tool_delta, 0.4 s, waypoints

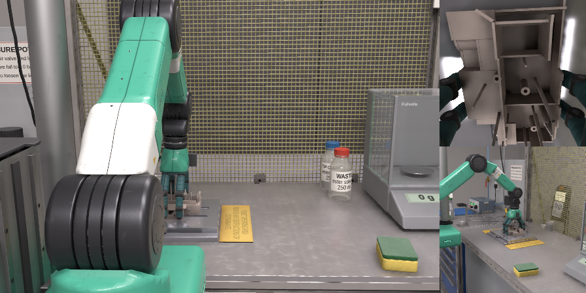R -115 372 1046, -3 100 0, 4 0 100, 94, tips 19 -57 147, 18 53 147, -18 53 147, -18 -56 146. Camera 415, 0 21 98, 100 1 0

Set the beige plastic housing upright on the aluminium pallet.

R500500501500500500532t500482499i500522500m500521500r500481500
